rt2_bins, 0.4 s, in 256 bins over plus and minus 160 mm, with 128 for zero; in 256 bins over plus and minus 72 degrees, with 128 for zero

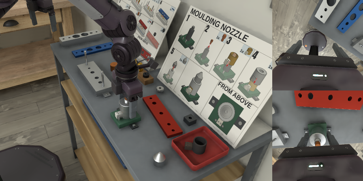R 192 -586 45, 0 0 -100, -47 -88 0, 63. L 374 -32 129, 0 0 -100, 0 -100 0, 110. Base. Camera -350 -953 611, 68 42 -60, 53 -85 1

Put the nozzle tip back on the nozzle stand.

0 128 128 160 128 128 128 110 128 128 128 128 128 128 0 128 128 128
